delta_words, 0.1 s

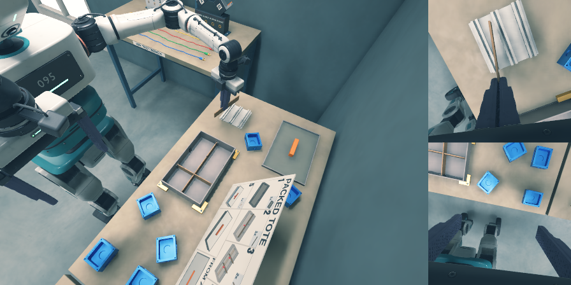R -275 408 194, 0 100 0, -46 0 -89, 128. L 72 650 629, 1 100 0, 71 0 -70, 2. Base. Camera 1629, 4 83 56, 100 -4 0

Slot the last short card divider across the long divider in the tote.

R right 0 L left 11 up 3 near 24 cw 9 close 2
